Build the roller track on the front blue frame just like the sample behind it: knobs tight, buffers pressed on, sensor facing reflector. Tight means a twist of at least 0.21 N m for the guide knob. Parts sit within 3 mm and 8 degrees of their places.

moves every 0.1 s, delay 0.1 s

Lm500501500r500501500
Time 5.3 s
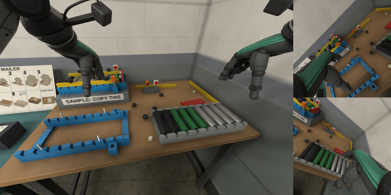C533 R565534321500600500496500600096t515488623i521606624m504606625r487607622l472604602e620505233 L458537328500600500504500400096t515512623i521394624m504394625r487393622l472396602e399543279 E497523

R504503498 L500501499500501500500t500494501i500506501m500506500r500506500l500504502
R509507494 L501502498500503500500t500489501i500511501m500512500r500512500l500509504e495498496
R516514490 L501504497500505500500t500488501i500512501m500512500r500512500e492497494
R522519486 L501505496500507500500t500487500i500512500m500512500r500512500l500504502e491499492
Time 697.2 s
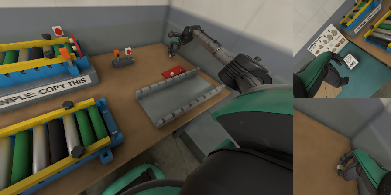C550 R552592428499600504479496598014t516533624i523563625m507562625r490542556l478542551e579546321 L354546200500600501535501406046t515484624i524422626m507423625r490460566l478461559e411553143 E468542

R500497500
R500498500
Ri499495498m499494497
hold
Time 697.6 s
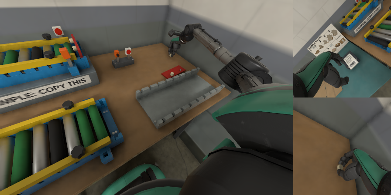C550 R552591428499600504479496598014t515534624i523563625m507562625r490543556l478542551e580546321 L354546200500600501535501406046t515484624i524422626m507423625r490460566l478461559e411553143 E468542

Rt501512496
Ri500495499
hold
R500499499i499494498
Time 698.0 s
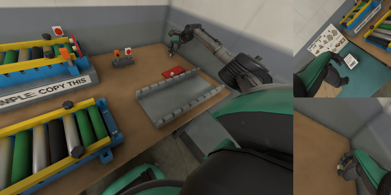C550 R552591428499600504479496598014t516534624i523563625m506562625r490543556l478542551e580546321 L354546200500600501535501406046t515484624i524422626m507423625r490460566l478461559e411553143 E468542

R501497495500502500500t500512496m500493498
R503496490500504500500
R505493484500507500500
R506492479500508500500
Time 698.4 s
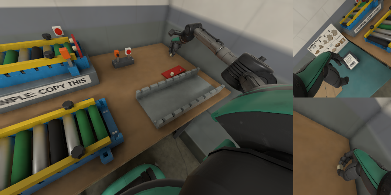C550 R552590426499600504482496598013t515534624i523563625m506562625r490543556l478542551e583545320 L354546200500600501535501406046t515484624i524422626m507423625r490460566l478461559e411553143 E468542

R506491475500509500500
R506492472499510500500
R506493472499511500500
R506494472499511500500
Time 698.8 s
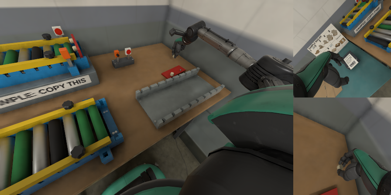C550 R555586416500600505496495600013t515534624i523563625m506562625r490543556l478542551e594542313 L353546200500600501535501406046t515484624i524422626m507423625r490460566l478461559e411553143 E468542

R506495472499511500500
R506496471499511500500
R507498471499511500500
R507500471499511500500
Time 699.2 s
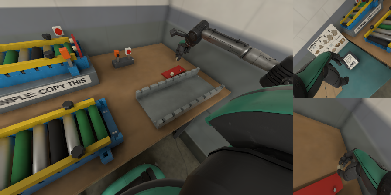C550 R557584403501600505513495599013t515534624i523563625m506562625r490543556l478542551e602537306 L354546200500600501535501406046t515484624i524422626m507423625r490460566l478461559e411553143 E468542

R506501473499509500500
R506501477499508500500
R504500484499507500500
R502500489500505500500
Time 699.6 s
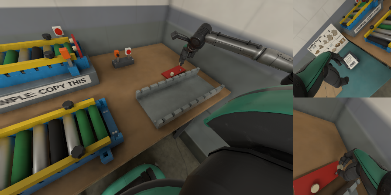C550 R560584392501600505527495596013t515534624i523563625m506562625r490543556l478542551e607531300 L354546200500600501535501406046t515484624i524422626m507423625r490460566l478461559e411553143 E468542

hold
R501500498
R500500500499500500500
hold
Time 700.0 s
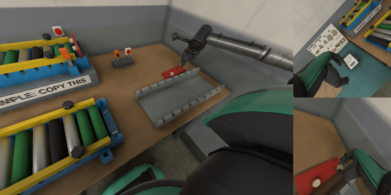C550 R561584389501600505531495595013t515534624i523563625m506562625r490543556l478542551e608530298 L354546200500600501535501406046t515484624i524422626m507423625r490460566l478461559e411553143 E468542

hold
R500499500
hold
R500500500
R500502500
